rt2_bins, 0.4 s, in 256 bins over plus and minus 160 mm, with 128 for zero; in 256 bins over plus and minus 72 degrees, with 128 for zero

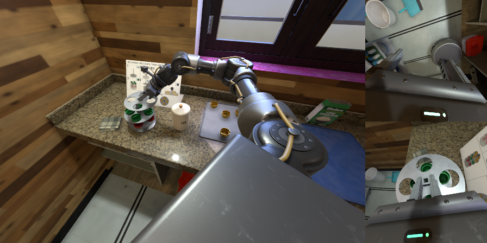R 661 -262 210, 56 52 -64, 67 -74 0, 19. L 337 458 242, 0 0 -100, 0 -100 0, 110. Base. Head -43 47. Camera 108 -55 601, 50 -47 -73, -68 -73 0

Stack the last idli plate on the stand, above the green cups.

0 147 142 122 129 128 128 255 128 128 128 128 128 128 0 128 128 128 128 128
